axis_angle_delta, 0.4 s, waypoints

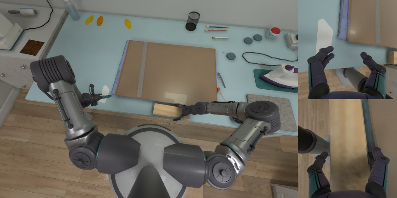R 266 -113 23, 2 61 -79, 100 -3 0, 75, tips 0 -43 96, 8 43 97, -8 43 97. L 288 283 86, 52 -31 -80, -4 -94 34, 50, tips 0 31 96, 8 -31 97, -8 -30 97. Camera 37 8 758, 37 5 -93, 14 -99 0

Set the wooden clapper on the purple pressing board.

right position: 0.0 0.0 0.0; gripper: 4.8; thumb: 0.0 1.7 0.1; index: 0.0 -1.4 0.1; middle: 0.0 -1.4 0.1
left gripper: 5.0; thumb: 0.0 0.0 0.0; index: 0.0 0.0 0.0; middle: 0.0 -0.1 0.0
